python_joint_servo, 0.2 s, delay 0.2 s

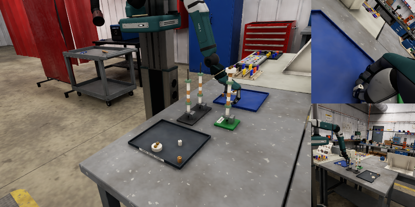R joints -89 84 78 -19 0, 60 601 24, 0 0 -100, 2 100 0, 6, tips 15 35 125, 22 57 126, 4 55 125. Torso joints 877. Base. Camera 1022 913 473, -69 -60 -42, -63 78 -8
arm.servo_j([-1.547, 1.467, 1.359, -0.331, -0.004])
arm.gripper.move(0.006)
arm.move_thumb(0.015, 0.035, 0.125)
arm.move_index(0.022, 0.057, 0.126)
arm.move_middle(0.004, 0.055, 0.125)
torso.move(0.877)
base.move(0.000, 0.000, 0.000)

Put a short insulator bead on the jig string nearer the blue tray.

arm.servo_j([-1.547, 1.392, 1.435, -0.332, -0.003])
arm.gripper.move(0.000)
arm.move_thumb(0.015, 0.040, 0.123)
arm.move_index(0.021, 0.053, 0.124)
arm.move_middle(0.004, 0.053, 0.124)
